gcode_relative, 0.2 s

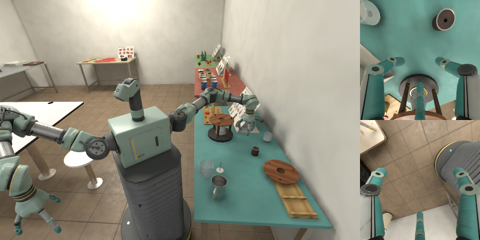R 173 -472 218, 0 0 -100, 0 100 0, 142, tips 0 -82 147, 71 41 147, -71 41 147. L 127 753 132, 2 0 -100, 75 -66 1, 73, tips 0 45 147, 38 -23 146, -39 -22 146. Base. Camera 785 -208 867, -74 44 -50, 53 85 -4

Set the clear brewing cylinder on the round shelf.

T1 G91 G1 X-0.9 Y0.6 Z0.5 A0.0 B-0.1 C0.0 S142.1
T2 G91 G1 X-0.8 Y0.6 Z-0.4 A-0.1 B-0.2 C0.0 S73.9
M100 (base) -39.5 30.7 -3.3
